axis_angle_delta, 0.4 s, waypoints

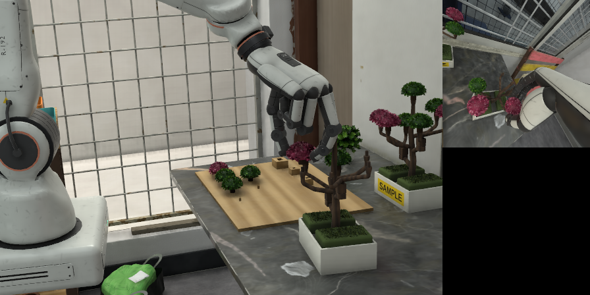R 571 -81 221, 0 -2 -100, 76 -65 2, 46, tips 21 28 177, 34 95 178, 9 96 178, -14 60 80, -31 59 72. Base. Camera 289 -1169 544, 11 96 -27, 99 -13 -6

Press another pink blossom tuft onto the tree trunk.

position: 0.2 0.0 -0.2; rotation: -0.53 0.85 0.00 1.7; gripper: 3.1; thumb: 0.1 1.6 -0.3; index: -0.1 -0.8 -0.2; middle: 0.0 -0.8 -0.3; ring: 0.0 0.0 0.0; little: 0.1 0.0 0.0
base: 0.0 0.0 0.0
